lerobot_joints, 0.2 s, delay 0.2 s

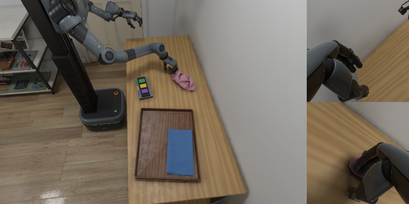R joints 30 21 -41 67 10 -59 56, 654 -170 20, -9 2 -100, 97 -22 -9, 39, tips 17 19 123, 26 75 125, 6 75 124, -13 40 67. L joints -19 46 -36 136 -28 -49 56, 440 162 193, 42 0 -91, -89 17 -41, 40, tips 17 -19 124, 26 -75 125, 6 -75 125, -13 -40 67. Torso joints 767. Base. Camera 437 -1127 953, 6 58 -81, 99 -11 -1
{"right_j1.pos": 30.4, "right_j2.pos": 20.8, "right_j3.pos": -40.7, "right_j4.pos": 66.6, "right_j5.pos": 9.6, "right_j6.pos": -58.7, "right_j7.pos": 55.8, "right_grip.pos": 41, "right_thumb_x.pos": 16.7, "right_thumb_y.pos": 19.0, "right_thumb_z.pos": 123.2, "right_index_x.pos": 26.1, "right_index_y.pos": 74.7, "right_index_z.pos": 125.1, "right_middle_x.pos": 5.6, "right_middle_y.pos": 75.0, "right_middle_z.pos": 124.3, "right_ring_x.pos": -13.1, "right_ring_y.pos": 40.1, "right_ring_z.pos": 66.7, "left_j1.pos": -18.6, "left_j2.pos": 45.5, "left_j3.pos": -36.5, "left_j4.pos": 136.1, "left_j5.pos": -28.2, "left_j6.pos": -49.4, "left_j7.pos": 55.9, "left_grip.pos": 41, "left_thumb_x.pos": 16.9, "left_thumb_y.pos": -18.8, "left_thumb_z.pos": 123.5, "left_index_x.pos": 26.1, "left_index_y.pos": -74.8, "left_index_z.pos": 124.8, "left_middle_x.pos": 5.6, "left_middle_y.pos": -75.4, "left_middle_z.pos": 124.8, "left_ring_x.pos": -13.1, "left_ring_y.pos": -40.1, "left_ring_z.pos": 66.6, "t1.pos": 766.5, "forward.pos": 0.0, "left.pos": 0.0, "turn_left.pos": 0.0}

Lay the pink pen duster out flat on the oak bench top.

{"right_j1.pos": 24.5, "right_j2.pos": 22.9, "right_j3.pos": -42.6, "right_j4.pos": 77.3, "right_j5.pos": 9.1, "right_j6.pos": -59.7, "right_j7.pos": 51.5, "right_grip.pos": 41, "right_thumb_x.pos": 16.4, "right_thumb_y.pos": 18.3, "right_thumb_z.pos": 122.9, "right_index_x.pos": 26.1, "right_index_y.pos": 74.2, "right_index_z.pos": 125.4, "right_middle_x.pos": 5.6, "right_middle_y.pos": 76.0, "right_middle_z.pos": 124.1, "right_ring_x.pos": -13.5, "right_ring_y.pos": 40.1, "right_ring_z.pos": 66.8, "left_j1.pos": -18.6, "left_j2.pos": 45.5, "left_j3.pos": -36.5, "left_j4.pos": 136.1, "left_j5.pos": -28.1, "left_j6.pos": -49.4, "left_j7.pos": 55.8, "left_grip.pos": 42, "left_thumb_x.pos": 16.9, "left_thumb_y.pos": -18.9, "left_thumb_z.pos": 123.5, "left_index_x.pos": 26.1, "left_index_y.pos": -75.5, "left_index_z.pos": 124.1, "left_middle_x.pos": 5.6, "left_middle_y.pos": -75.2, "left_middle_z.pos": 124.8, "left_ring_x.pos": -13.4, "left_ring_y.pos": -39.5, "left_ring_z.pos": 66.7, "t1.pos": 766.4, "forward.pos": 0.0, "left.pos": 0.0, "turn_left.pos": 0.0}
